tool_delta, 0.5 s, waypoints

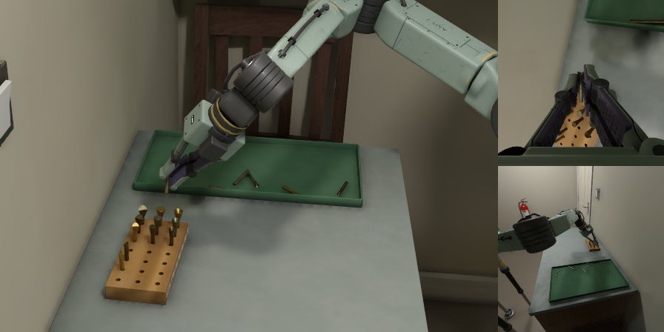R -102 685 1203, -58 78 23, 81 54 21, 7. Base. Camera 790, 2 49 87, 100 -4 0

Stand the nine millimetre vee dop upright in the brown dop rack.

R458475497516515437493 B500500500
